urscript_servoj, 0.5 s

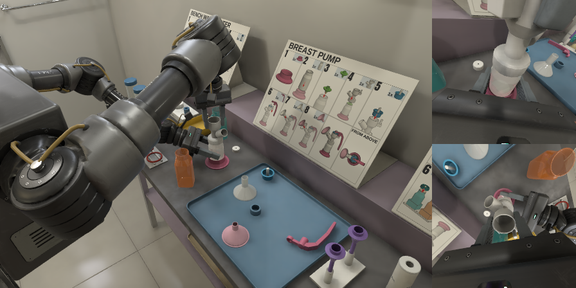R joints 105 -5 -116 63 -73 25 101, 603 -31 163, 0 0 -100, -84 54 0, 42. L joints 74 22 -120 91 17 -17 -100, 605 -35 50, 51 -77 -37, -83 -56 0, 51. Torso joints 772. Base. Camera -8 -644 710, 57 57 -59, 68 -74 -6
servoj([1.8342, -0.0813, -2.0194, 1.1010, -1.2665, 0.4407, 1.7582]) # right
rq_move(157) # right
servoj([1.2858, 0.3764, -2.0874, 1.5833, 0.2939, -0.2886, -1.7516]) # left
rq_move(137) # left
set_torso([0.772])
set_base([0.000, 0.000, 0.0000])

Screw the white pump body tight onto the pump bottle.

servoj([1.8345, -0.0810, -2.0181, 1.0992, -1.2688, 0.4419, 2.0827]) # right
rq_move(185) # right
servoj([1.2881, 0.3759, -2.0881, 1.5870, 0.2930, -0.2947, -1.7556]) # left
rq_move(152) # left
set_torso([0.771])
set_base([0.000, 0.000, -0.0001])
